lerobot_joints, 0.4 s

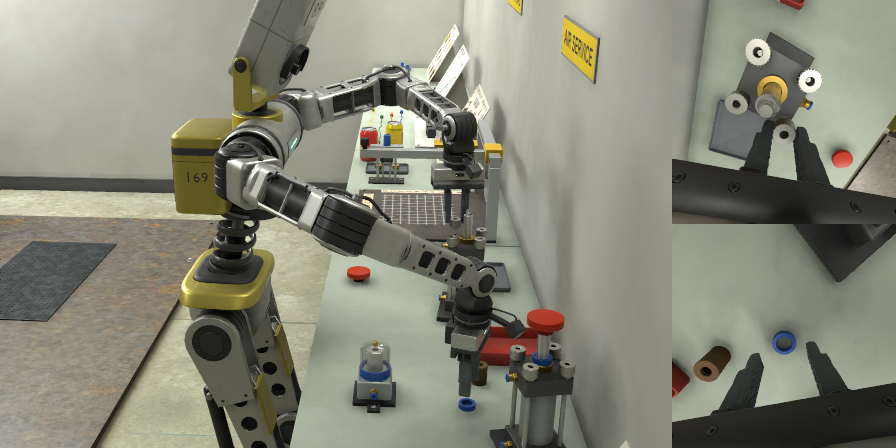R joints 88 48 -117 85 -89 61 -127, 476 -294 54, 0 0 -100, -28 -96 0, 50. L joints 102 37 -104 99 -82 82 159, 453 147 216, 0 0 -100, -99 -15 0, 24. Torso joints 464. Base. Camera 388 -1694 865, -10 93 -34, 99 11 0
{"right_j1.pos": 88.0, "right_j2.pos": 48.0, "right_j3.pos": -117.2, "right_j4.pos": 85.1, "right_j5.pos": -88.9, "right_j6.pos": 61.1, "right_j7.pos": -126.6, "right_grip.pos": 45, "left_j1.pos": 102.0, "left_j2.pos": 36.7, "left_j3.pos": -104.4, "left_j4.pos": 99.0, "left_j5.pos": -81.6, "left_j6.pos": 81.7, "left_j7.pos": 159.3, "left_grip.pos": 22, "t1.pos": 463.5, "forward.pos": 0.0, "left.pos": 0.0, "turn_left.pos": 0.0}

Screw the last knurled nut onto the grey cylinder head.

{"right_j1.pos": 88.0, "right_j2.pos": 48.0, "right_j3.pos": -117.2, "right_j4.pos": 85.1, "right_j5.pos": -88.9, "right_j6.pos": 61.1, "right_j7.pos": -126.6, "right_grip.pos": 45, "left_j1.pos": 101.2, "left_j2.pos": 36.7, "left_j3.pos": -104.8, "left_j4.pos": 98.9, "left_j5.pos": -82.4, "left_j6.pos": 80.9, "left_j7.pos": 159.1, "left_grip.pos": 0, "t1.pos": 463.5, "forward.pos": 0.0, "left.pos": 0.0, "turn_left.pos": 0.0}
